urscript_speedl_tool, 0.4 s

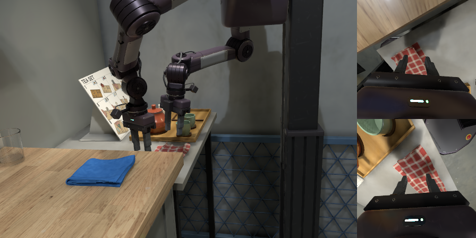R -47 425 1237, -13 99 0, 70 9 -70, 50. L -148 432 1083, 2 100 0, -71 2 70, 46. Base. Camera 515, -2 30 95, 100 7 0

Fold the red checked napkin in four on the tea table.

speedl(in_tool([-0.024, 0.073, -0.008, 0.15, -0.07, 0.67]), a=5) # right
rq_move(180) # right
speedl(in_tool([0.002, 0.004, 0.005, 0.03, -0.02, 0.72]), a=5) # left
rq_move(192) # left
set_base([0.000, 0.000, 0.000])
